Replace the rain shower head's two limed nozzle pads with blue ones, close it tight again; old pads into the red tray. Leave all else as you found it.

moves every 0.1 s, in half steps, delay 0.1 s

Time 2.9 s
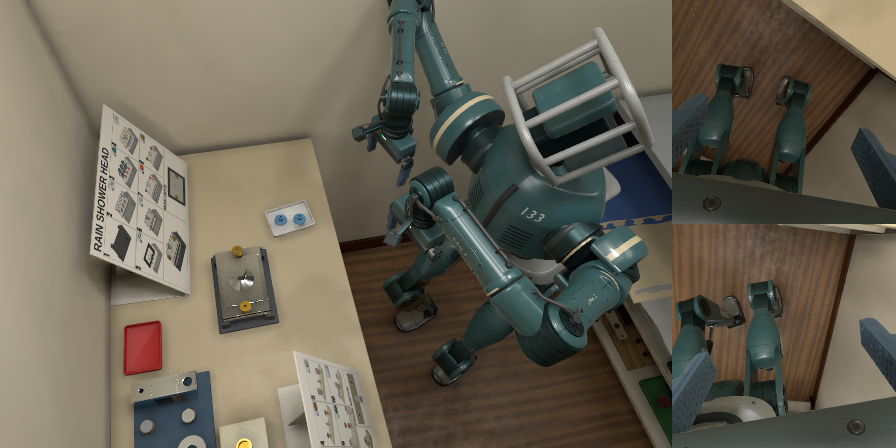C558 R542733439499600501446499584110e550672513 L549727379501600500446501584110e594684321

hold
Re512488497
Re533468493
Re549452486
Re556448480
Re558450476
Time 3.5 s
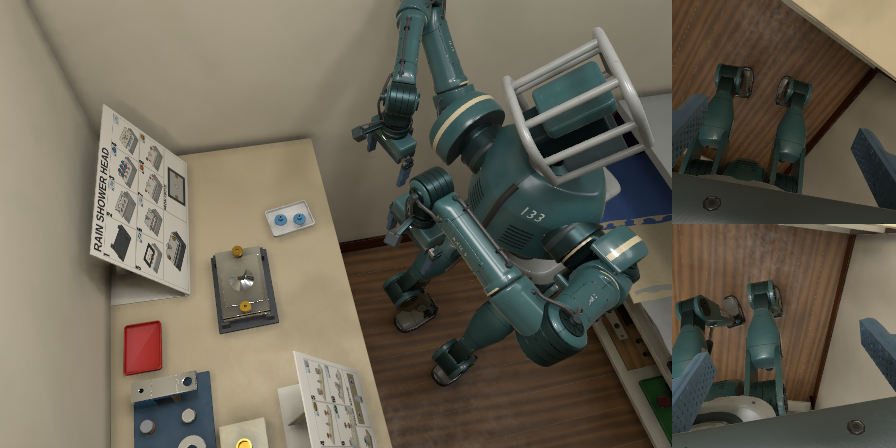C558 R542733439500600501446499584110e556667512 L549727379501600500446501584110e594684321

Re560452473
R498498502e552460472
Re531478482
hold
hold
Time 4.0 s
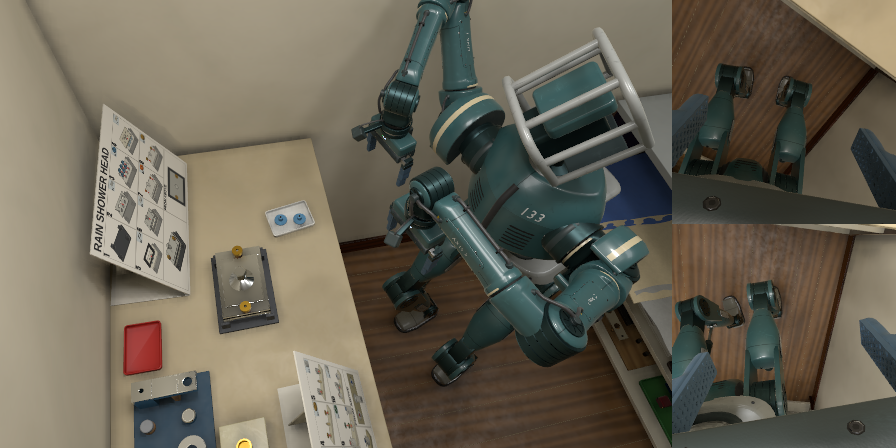C558 R542732439500600501446499584110e569656506 L550727379501600500446501584110e594684321

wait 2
B501500496
B502500489
B503500479
B504500469
B505500460
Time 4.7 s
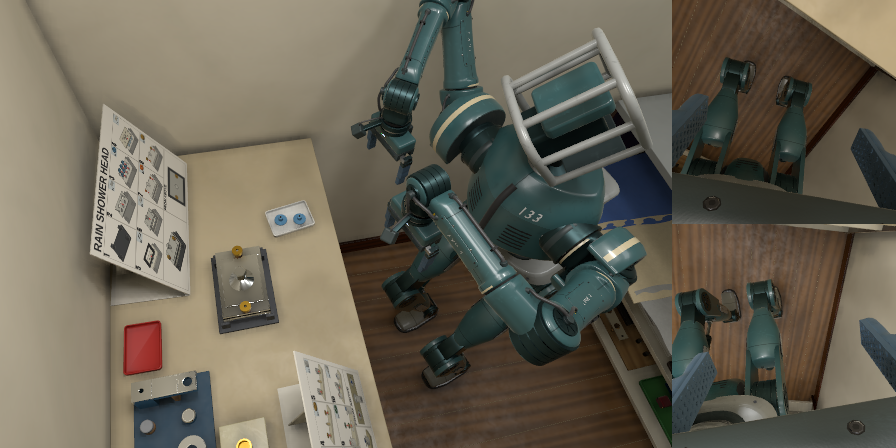C558 R542732441500600501448499586110e571656507 L548727381501600500449501586110e590684321

B507500452
B508500444
B509501437
B510500431
B511500425
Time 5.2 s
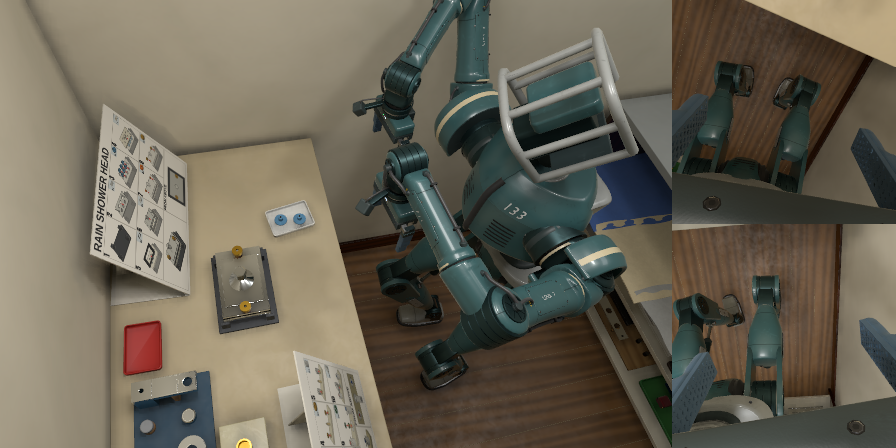C558 R544732455500600501465499594110e585656514 L539727395500600499465501594110e570684328

B512500421
B512500418
B512500417
B512500416
B512500416
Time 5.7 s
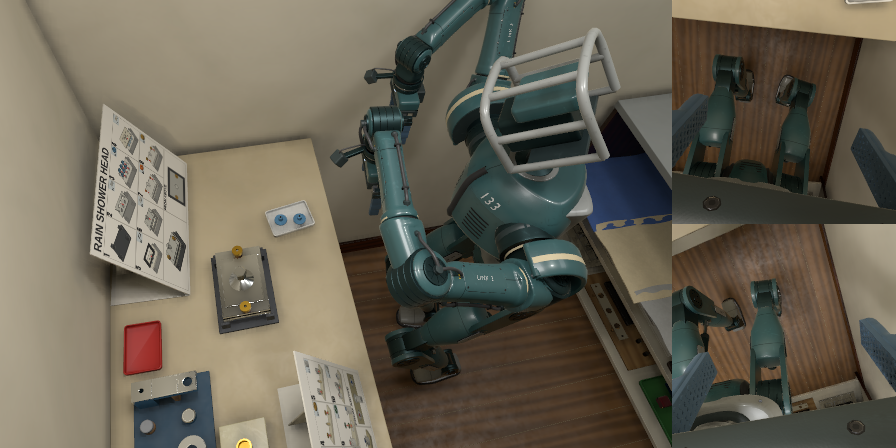C558 R551732472500600501490499600110e608656519 L530727415500600499490501600110e540684345

B512500418
B511500421
B511500425
B510500430
B509500436
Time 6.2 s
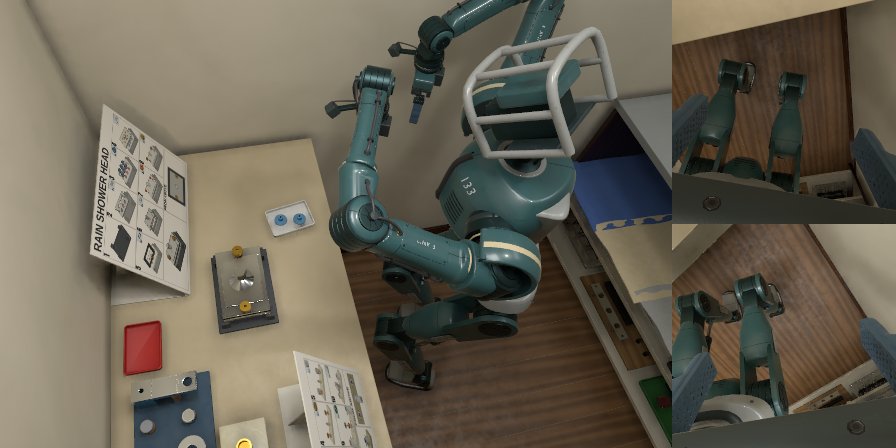C558 R566732491500600500523500597110e632656518 L528727444500600499523501597110e517684371

B508500443
B507500450
B506500458
B505500467
B504500477
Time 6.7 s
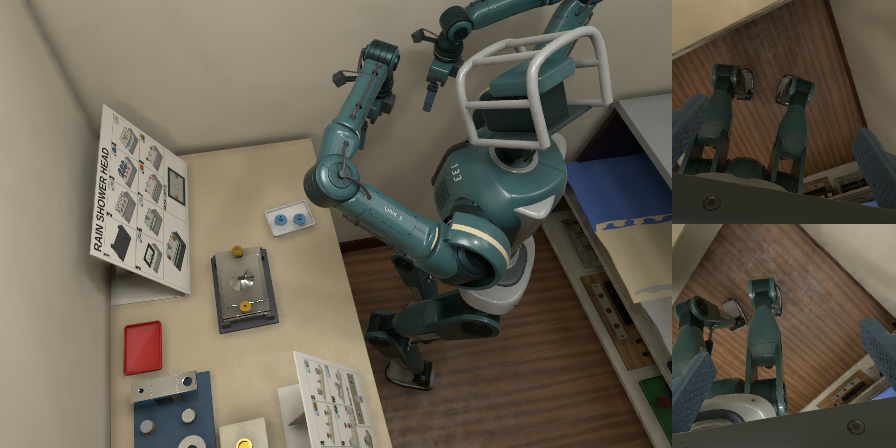C558 R578732500500600500542500591110e648656513 L531727461500600499542501591110e506684392

B502500487
hold
hold
hold
hold
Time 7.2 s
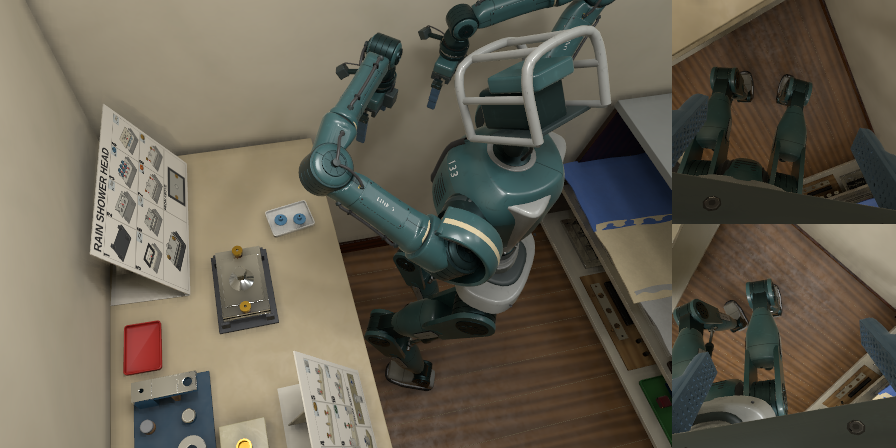C558 R581732502500600500546499589110e652656511 L533727465500600499546501589110e504684397

hold
R500492500e500492500 L500492500e500492500
R500478500e500478500 L500478500e500478500
R500462500e500464500 L500462500e500462500
R500450500e503458499 L500450500e502454501
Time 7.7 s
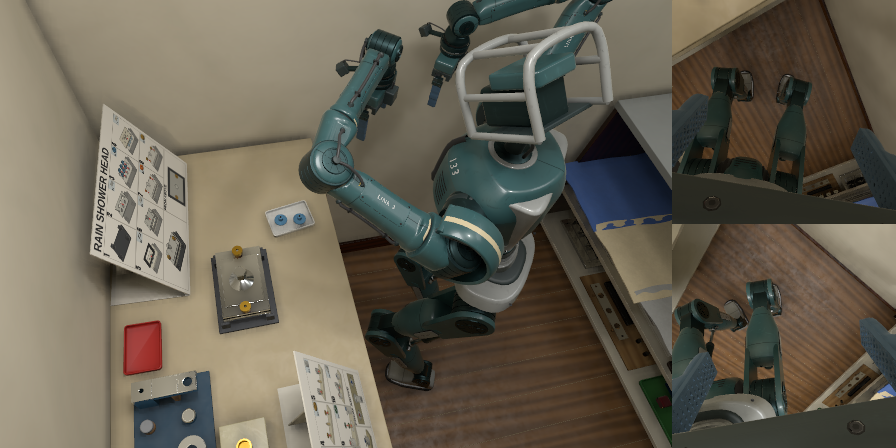C558 R581729502501600500546499589110e652654511 L533723465500600499546501589110e504682397

R500446500e504458498 L500446500e502452501
R500452500e503458499 L500452500e502456501
R500458500e500458500 L502458501e500458500
R500460500e499458502 L500460500e500458500
R500464500e497456501 L500464500e498460499
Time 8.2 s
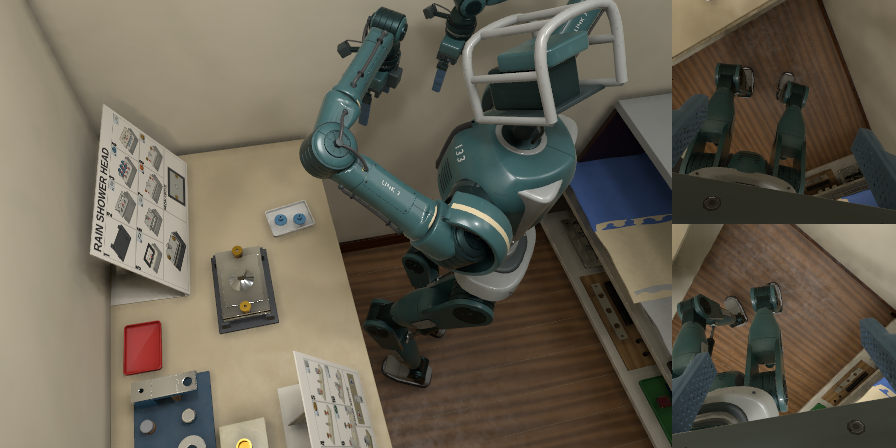C558 R581716502500600500546499589110e652643511 L533711465500600499546501589110e505670397

R500476500e496460502 L500474500e496468499
Le497484501
L500500500
R500500500
hold
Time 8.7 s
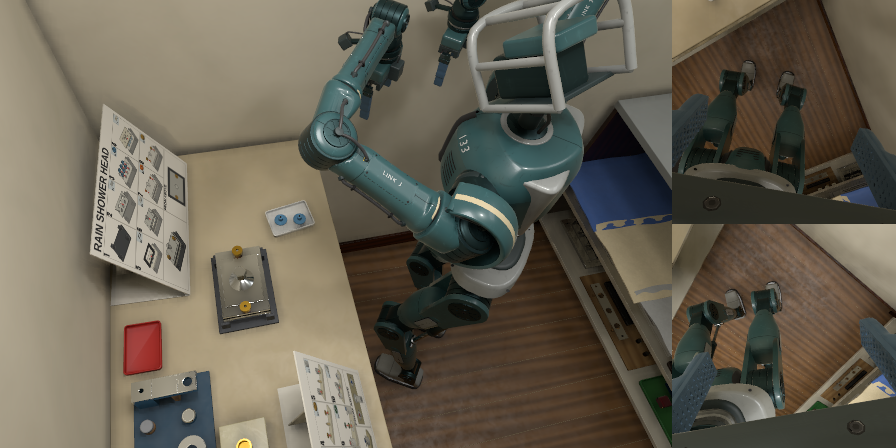C558 R581713502501600500546499589110e651636511 L533707465500600499546501589110e504664397

hold
E505500
E523502
E553506
E587509
E617513
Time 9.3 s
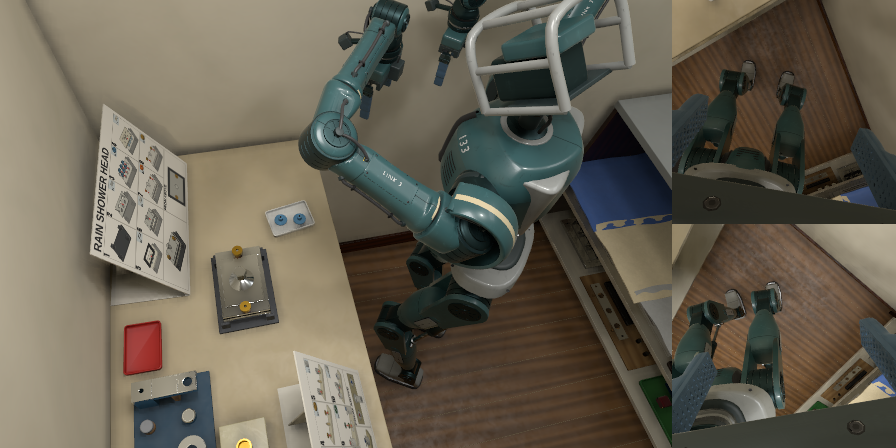C558 R581712502501600500546499589110e652636511 L533706465500600499546501589110e504664397

E639515
E648516
E644515
E627513
E599510
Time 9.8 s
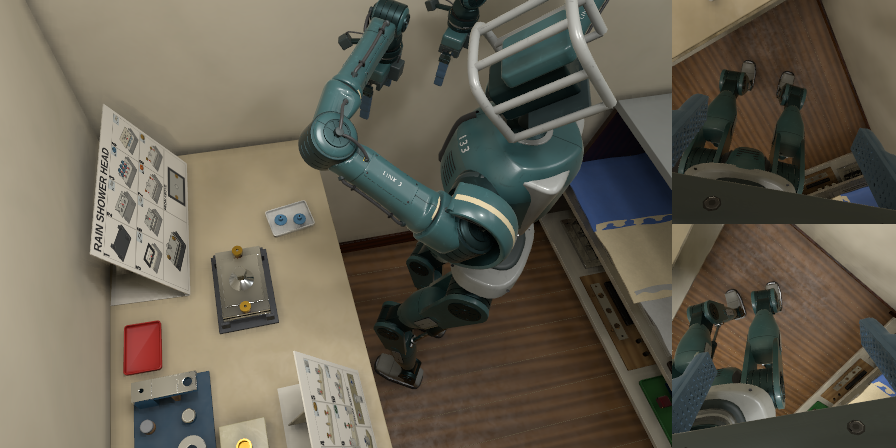C558 R581712502501600500546499589110e652636511 L533706465500600499546501589110e504664397

E563506
hold
hold
hold
hold
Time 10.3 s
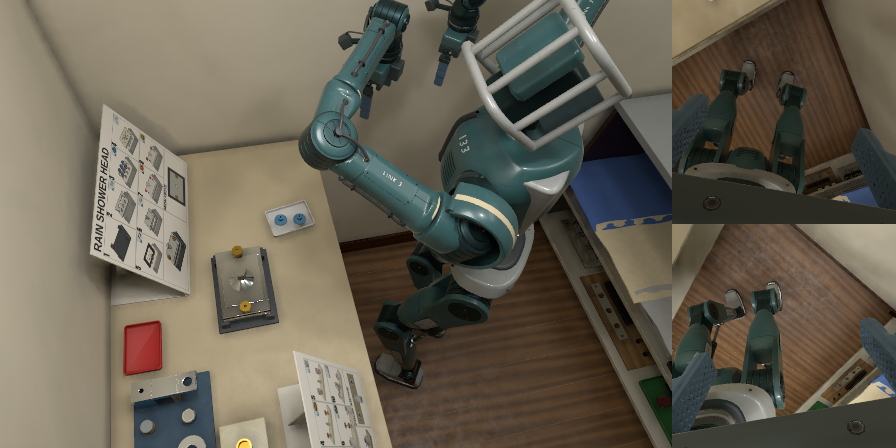C558 R581712502501600500546499589110e652636511 L533706465500600499546501589110e504664397

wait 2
L490508486500504500460
L478516470500510500460
L463526450500518500460
L452536434500526500460
L440546418500532500460
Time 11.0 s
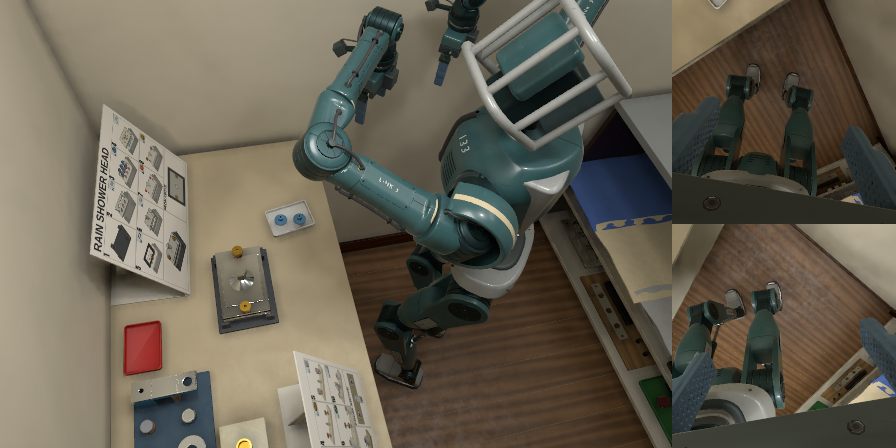C558 R581712502501600500546499589110e652636511 L529710459500600499552501585089e501667391

L431552408500534500461e472548394
L428554402500536500500e482550386
L428554402500536500500e492552383
L430554402500536502500e504550387
L430554402498536502500e515546393
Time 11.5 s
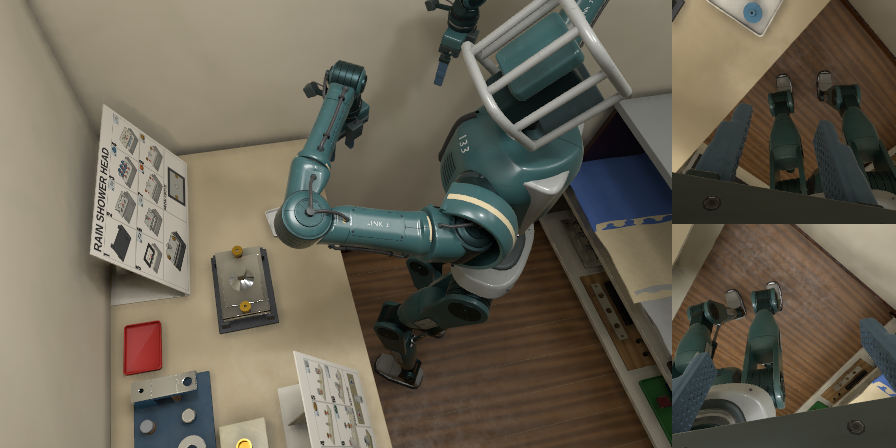C558 R581712502500600500546500589110e652636511 L513722438500600500574500568048e494680363

L428554402498536502500e524542397
L428556402498536500500
L428554402500538500500
L428554402500538502500
L428554402500536502500
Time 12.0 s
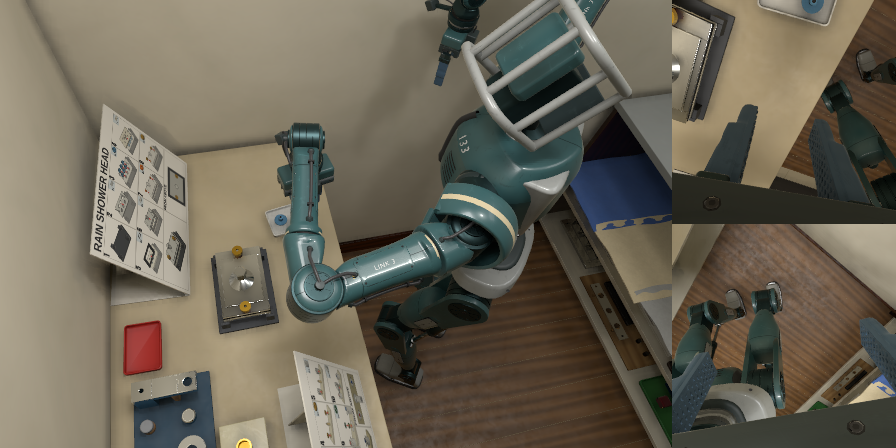C558 R581712502500600500546500589110e652636511 L495736412501600500592500540041e501692336

L430556402500536502500
L428556402500538502500
L430556404498538502500
L432560406498538502500
L435566411500538500500
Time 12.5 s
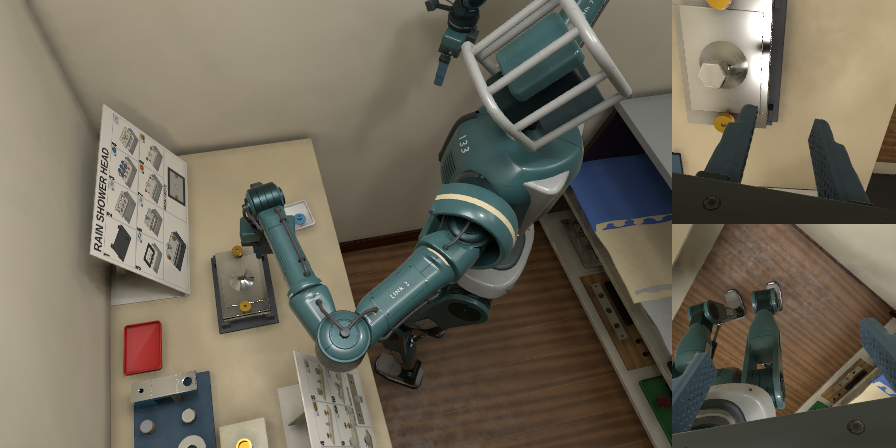C558 R581712502500600500546499589110e652636511 L475752384500600500600500504041e513698319

L445570425500536500500
L458568443500532502500e503502494
L475556468500524502500e500504502
L488538488500516502500e498504502
L498522498
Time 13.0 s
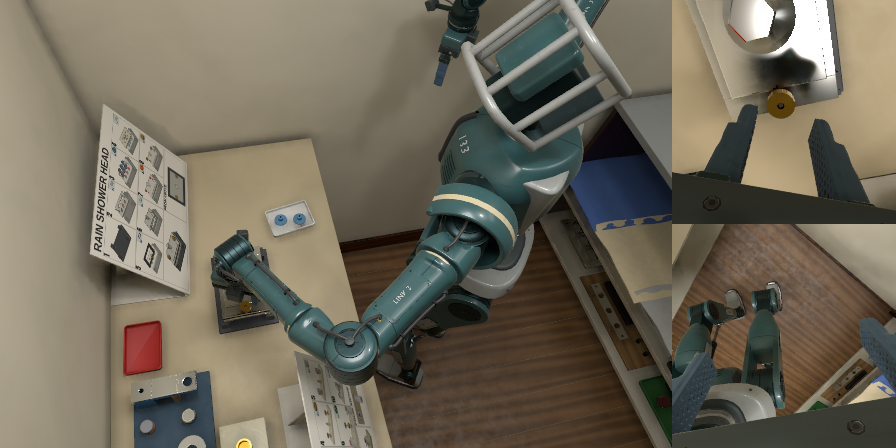C558 R581712502501600500546499589110e652636511 L462769366501600500597499475041e516700316

hold
hold
hold
L500518500500500500496
L500534500
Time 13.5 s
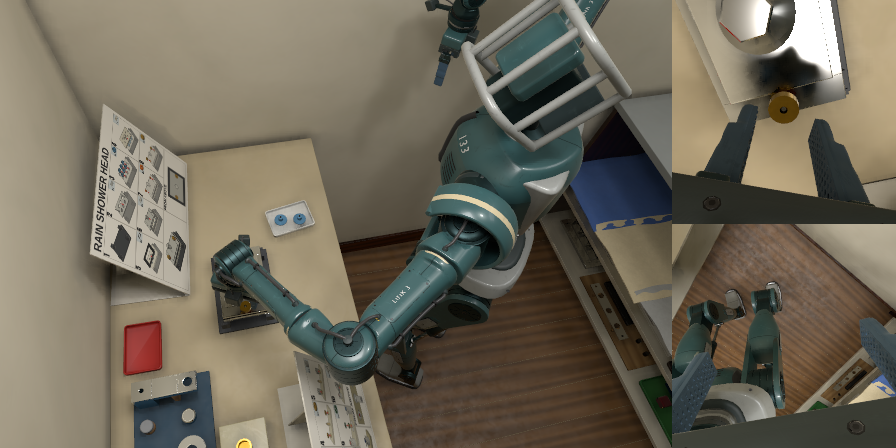C558 R581712502501600500546499589110e652636511 L462772366500600500596500472041e516701316

L500540500
L498534500
L500522500
hold
hold
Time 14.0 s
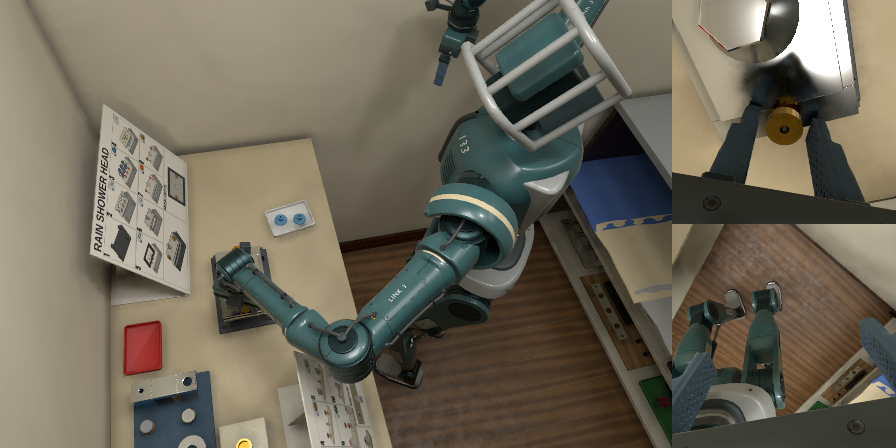C558 R581712502501600500546499589110e652636511 L462780366500600500596500472037e515703318

L500500500500500500463
hold
hold
hold
hold
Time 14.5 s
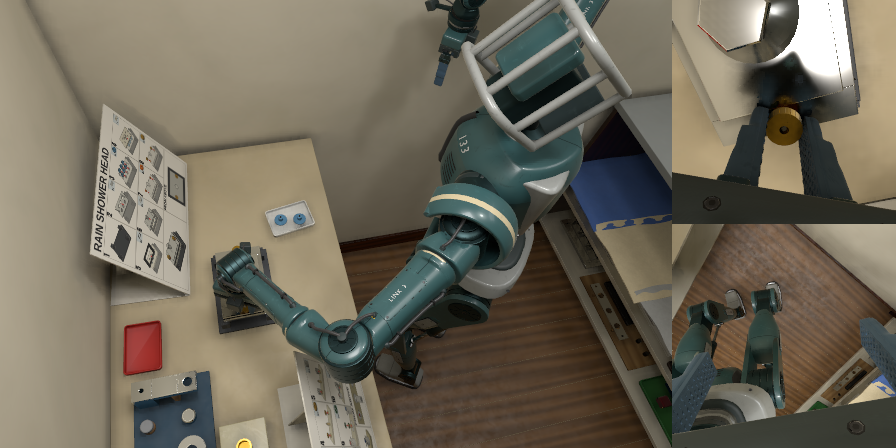C558 R581712502501600500546499589110e652636511 L462780366500600500596500472025e515703318

hold
L500500500500476500500
L500500500500446500500
L500500500500420500500
L500500500502404500500
L500500500502396500500
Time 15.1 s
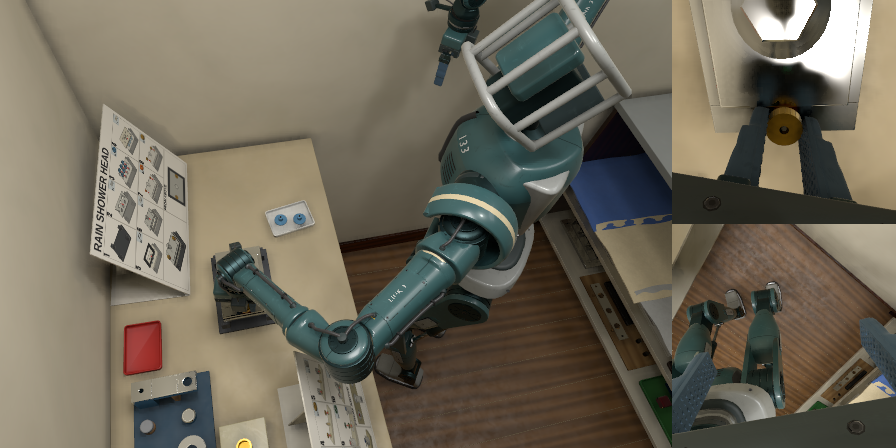C558 R581712502501600500546499589110e652636511 L462780365500600500600500505025e515703318

L500500500502394500500
L500500500500394498500e498496502
L500500500502394498500
L500500500502394498500
L500500500502394498500
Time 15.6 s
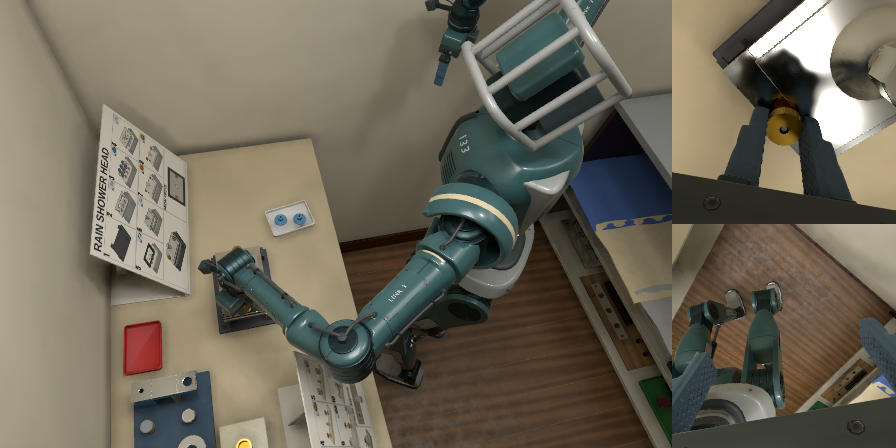C558 R581712502500600500546499589110e652636511 L462780366500600500554500584025e515703318

L500500500502394498500
L498500500502394500500
L498500500502396500500
L498500500502396500500e500492498
L498500498502394500500
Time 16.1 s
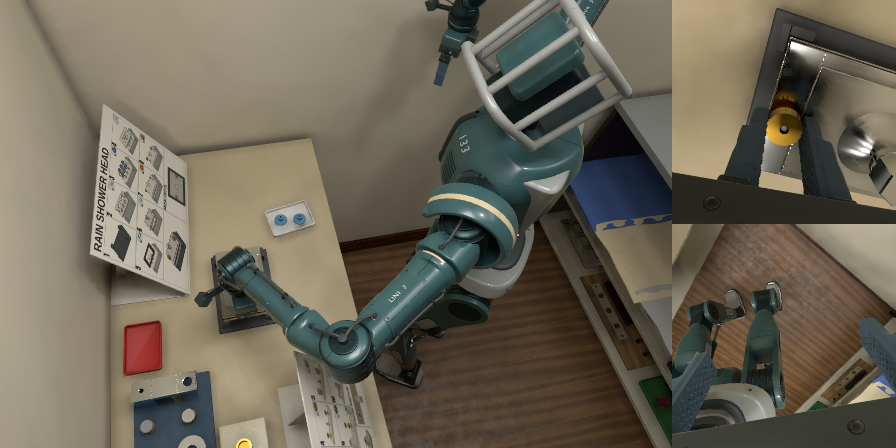C558 R581712502501600500546499589110e652636511 L462780366500600499463501593025e515704318

L500500498502394500500
L500500498502394500500
L500500498502394500500
L500500498502394500500
L500500498502396500500
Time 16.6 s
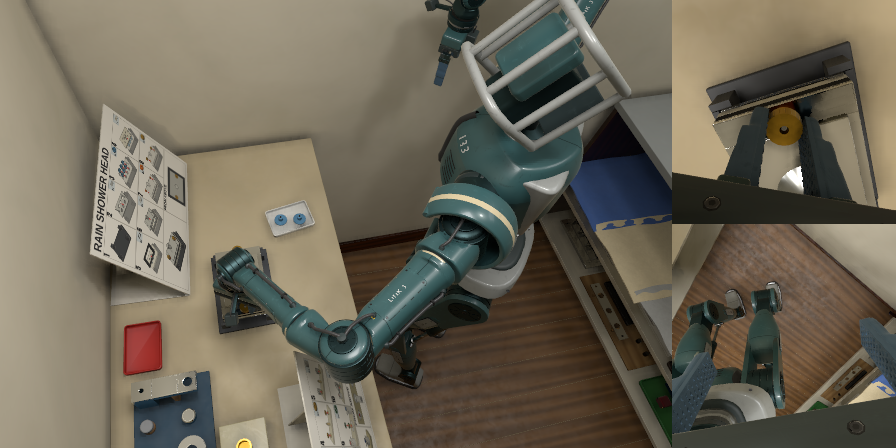C558 R581712502501600500546499589110e652636511 L462780366500600500403500523025e515703318

L500500498502412500500
L500500498500432500500
L500500498500460500500
hold
hold
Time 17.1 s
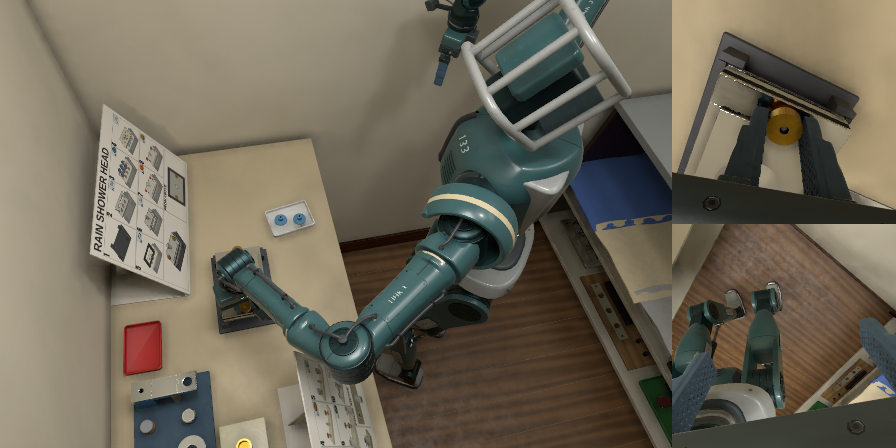C558 R581712502501600500546499589110e652636511 L462780366500600500411500455025e515704317

hold
L500500498500526500515
L500500498500556500508e498494502
L500500500500584500500
L500500502500602502500
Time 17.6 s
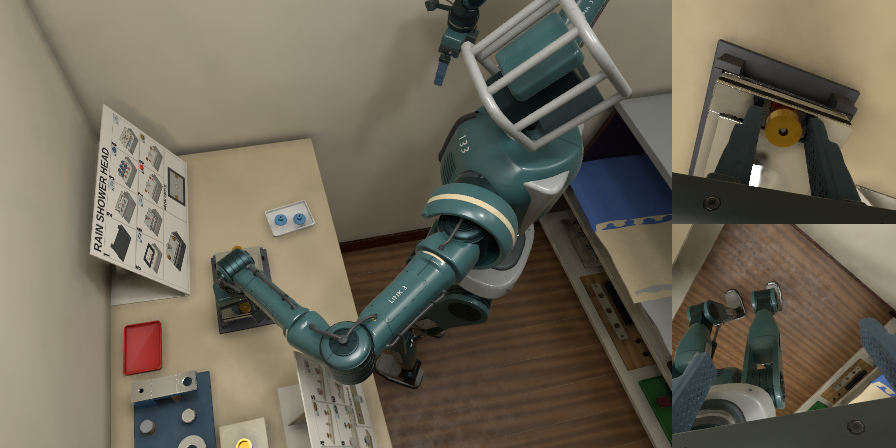C558 R581712502501600500546499589110e652636511 L462780365500600500406500465033e515703317

L500500500498610502500
L500498500498610502500
L500500502500610500500
L500500502500612500500
L500500500500612500500e498492500
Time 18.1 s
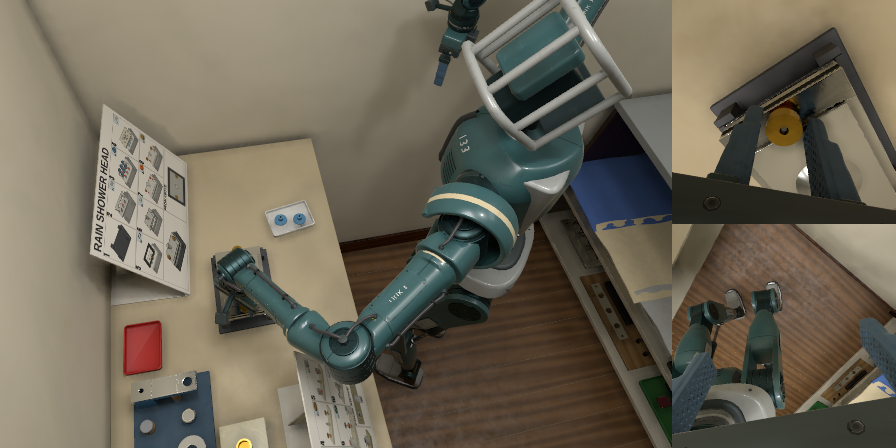C558 R581712502501600500546499589110e652636511 L462780365500600500422500562033e515703317

L500500500498610500500
L500498500498610502500
L500500500500610502500
L500500498500610500500
L500500500498610500500
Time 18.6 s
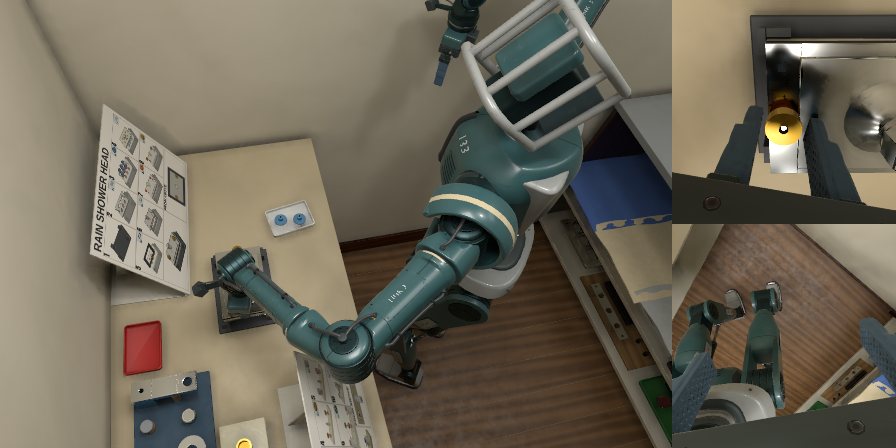C558 R581712502501600500546499589110e652636511 L462780366500600500511500599033e515703317

L500500500498612502500
L500500500500612502500
L500500500500610500500e498496502
L500502500498610500500
L500500502498610502500
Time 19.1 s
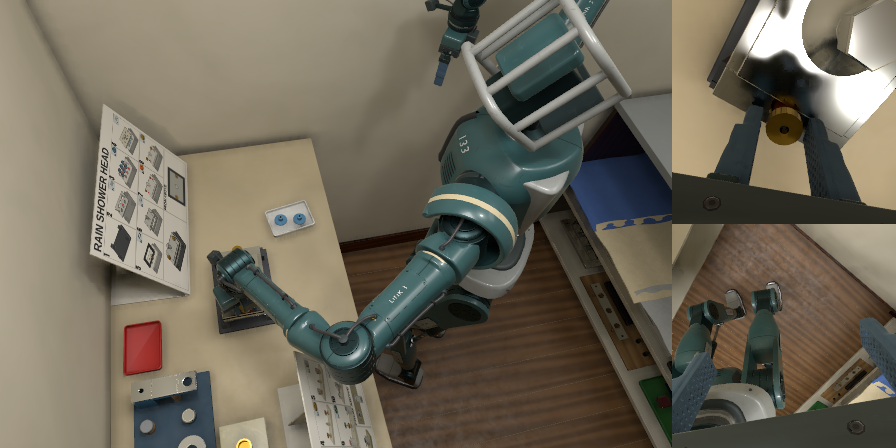C558 R581712502500600500546499589110e652636511 L462780365500600500590500544033e515703317

L500500500500610502500
L500500500500610500500
L500500500498612500500
L500500500498612502500e498496502
L500500500500610502500
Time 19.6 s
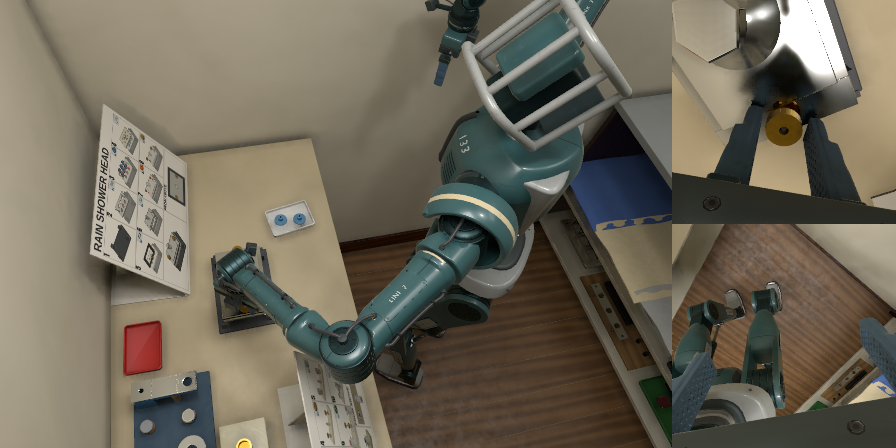C558 R581712502501600500546499589110e652636511 L462780366500600500585500448033e515703318

L500500500500610500500
L500500500500610500500
L500500500500610500500
L500500500500608502500
L500500500500594502500e498492500
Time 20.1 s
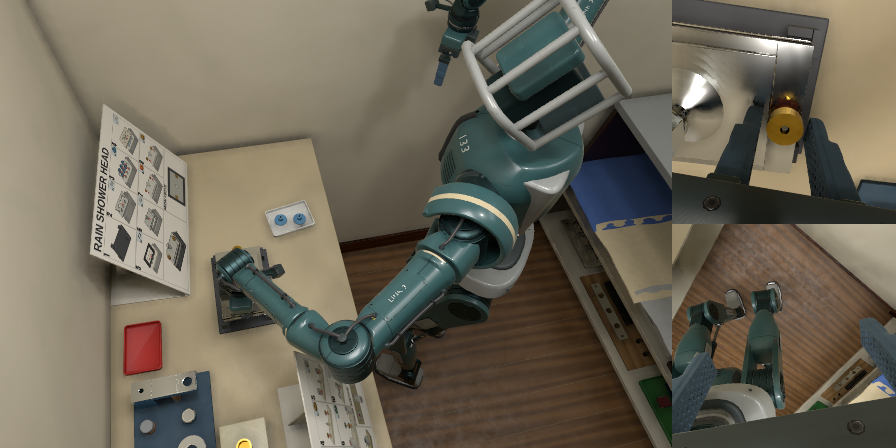C558 R581712502501600500546499589110e652636511 L462780366500600500512500401033e515703318

L500500500500568502485
L498498500500514500500
L500500500500462498500
L500500500500420498500
L500500500500398500500
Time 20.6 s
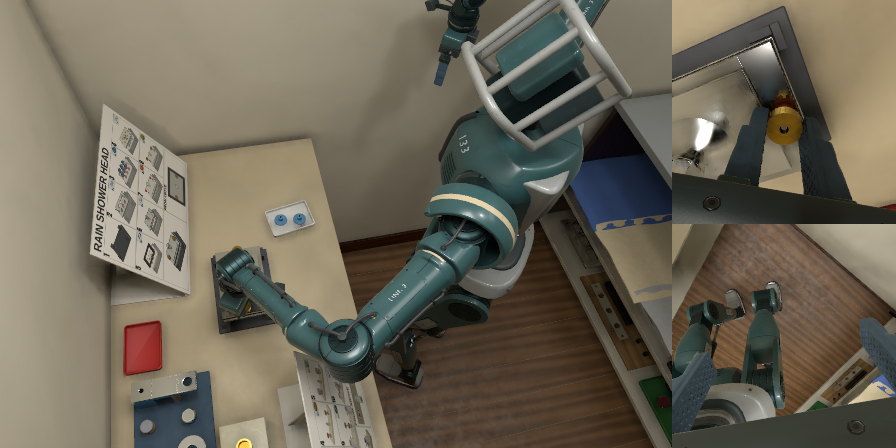C558 R581712502501600500546499589110e652636511 L462780366500600500468500405025e515702318

L500500500500390500492
L500500500502390498500
L500500500502390498500
L500500500502390500500
L500500500500390500500e500492498
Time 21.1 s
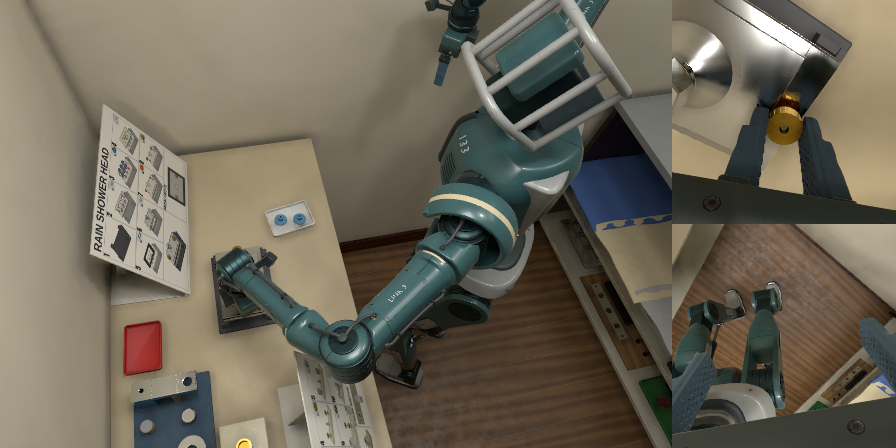C558 R581712502501600500546499589110e652636511 L462780366500600500551500414025e515703318

L500500500502388500500
L500500502502388500500
L500500502502390498500
L500500502502390498500
L500500502502388500500
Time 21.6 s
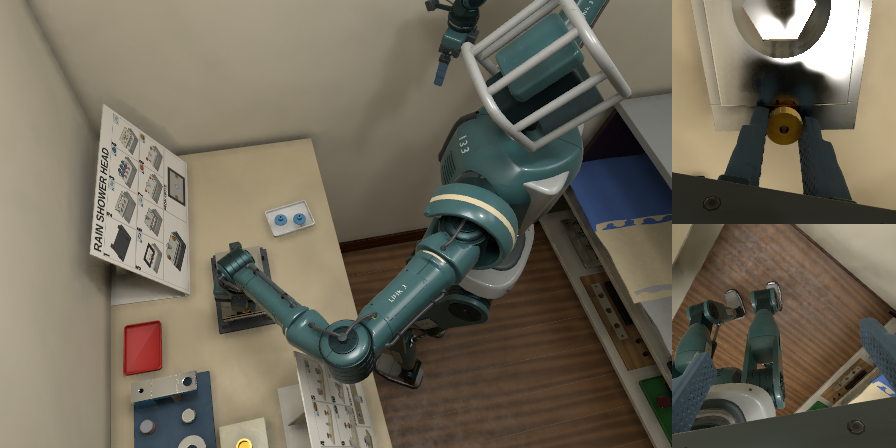C558 R581712502501600500546499589110e652636511 L462780365500600500600500497025e515703317

L498500500500388500500
L498500500500390500500
L498500500502390500500e498496502
L498500502502390500500
L498500500502388498500
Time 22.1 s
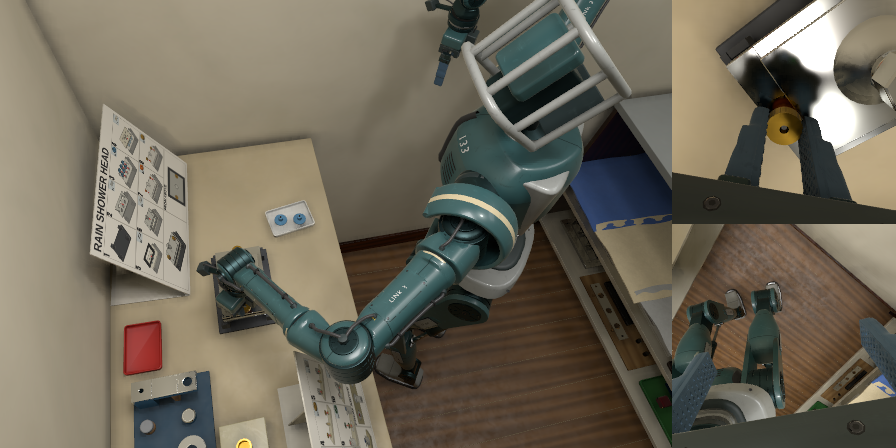C558 R581712502500600500546499589110e652636511 L462780366500600500548500588025e515703317

L500500500502388498500
L500500500502390500500
L500500500502390500500
L500500500502388500500
L500500500502388498500e498498502
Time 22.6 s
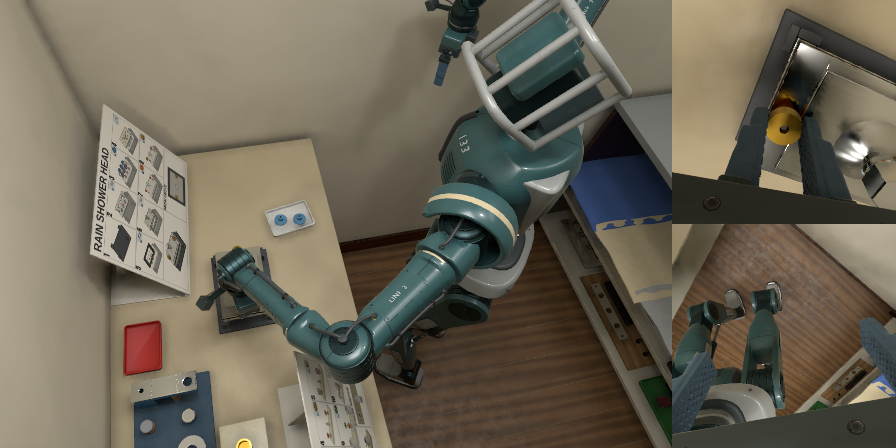C558 R581712502501600500546499589110e652636511 L462780366500600500452500588024e515703317

L500500500502390498500
L500500500502390500500
L500500500500390500500
L500500500500392500500
L500500500500406500500e500492498
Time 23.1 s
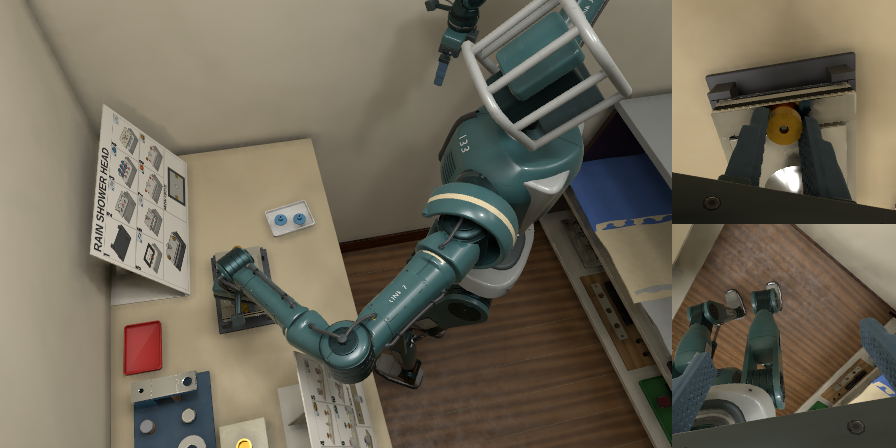C558 R581712502501600500546499589110e652636511 L462780366500600500400500507024e515703318

L500500500500428500500
L500500500500458500500
hold
hold
hold
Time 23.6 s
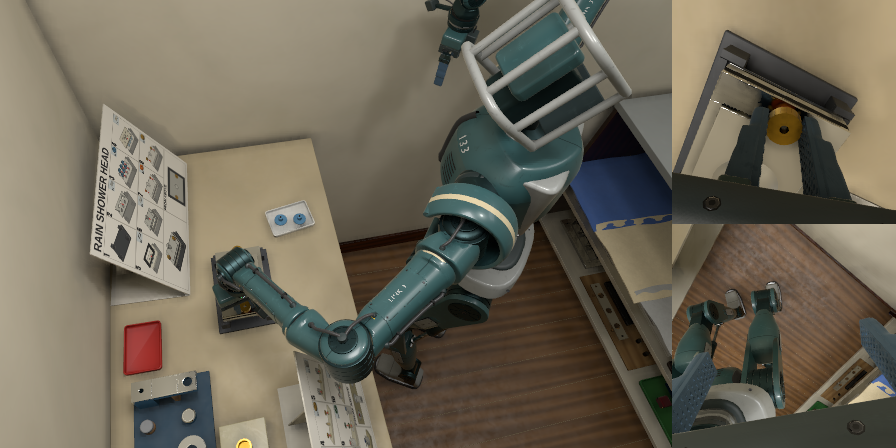C558 R581712502501600500546499589110e652636511 L462780366500600500411500454024e515703318

L500500500500528500515
L500500500500556500509
L500500500500584500500
L500500498500600500500
L500500500500608500500
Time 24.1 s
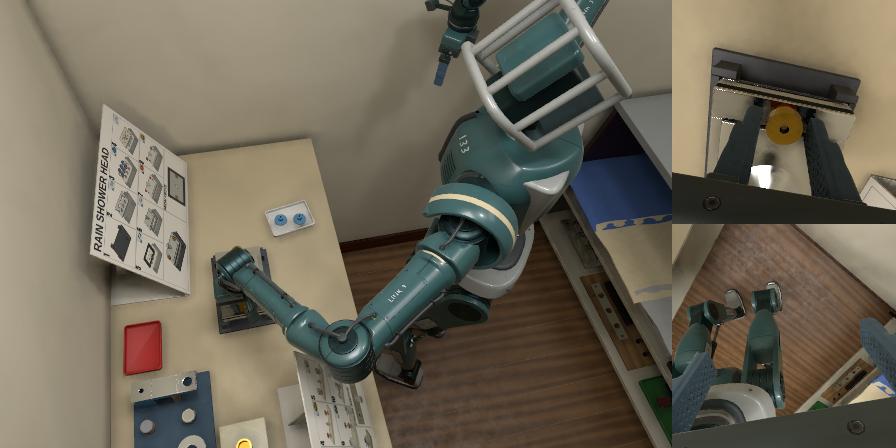C558 R581712502501600500546499589110e652636511 L462780366500600500401500488033e515703318

L500500500500610502500
L500500500500612502500
L500500500500612500500
L500500500498610500500e498496502
L500502500498610502500
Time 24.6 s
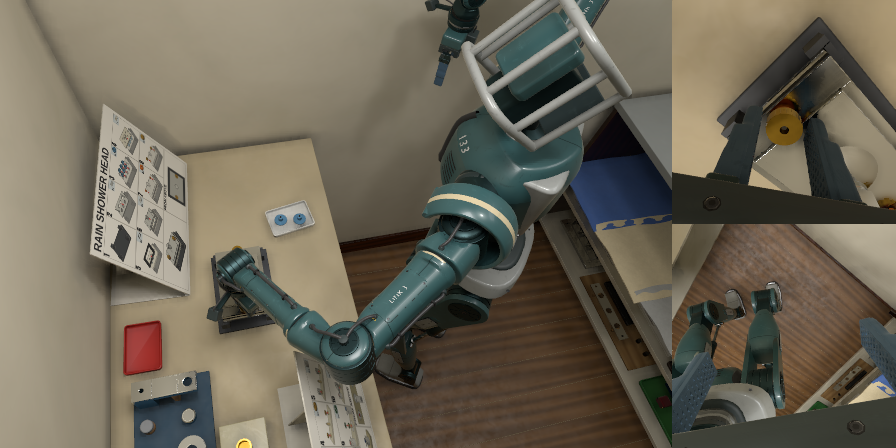C558 R581712502501600500546499589110e652636511 L462780366500600500436500577033e515703317

L500500502500610502500
L500500500500610500500
L500500500498610500500
L500500500498612500500e498496502
L500500500500612500500
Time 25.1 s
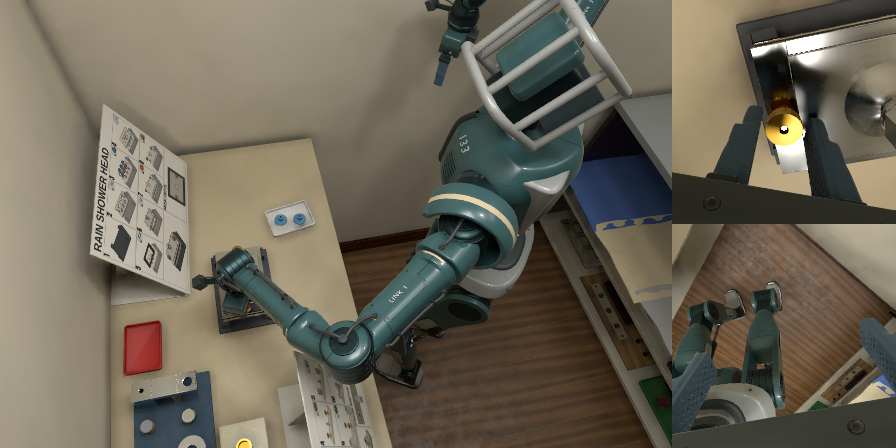C558 R581712502501600500546499589110e652636511 L462780366500600500520500598033e515703317

L498500500500610502500
L500500498500610502500
L500500500498610500500
L500500500498610500500
L500500502500612502500e498492500
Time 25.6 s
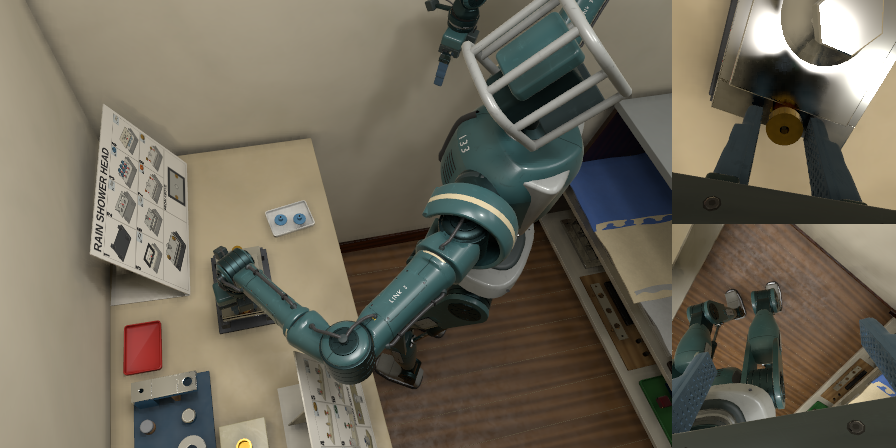C558 R581712502501600500546499589110e652636511 L462780365500600500597500526033e515703317

L500500500500612502500
L500498500500610502500
L500500500498610500500
L500500500498610500500
L500500500500610500500
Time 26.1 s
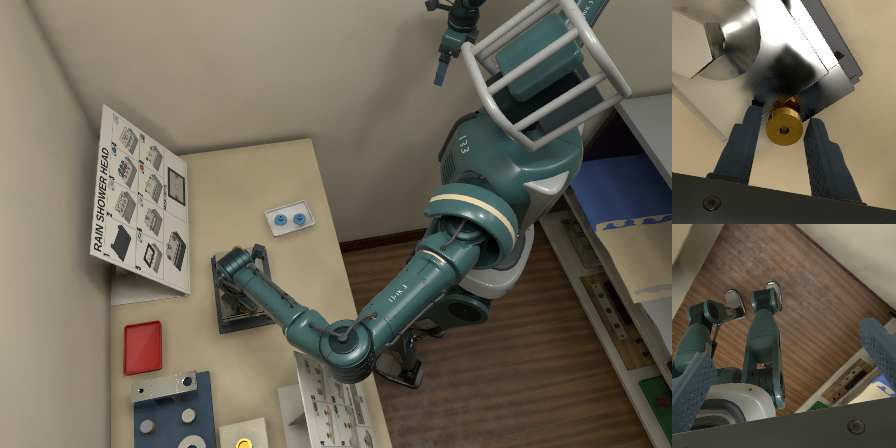C558 R581712502501600500546499589110e652636511 L462780366500600500580500440033e515702318

L500500500500610500500
L500500498500612502500
L500500500500608502500e500492498
L500500500500592502500
L500500502500568500485
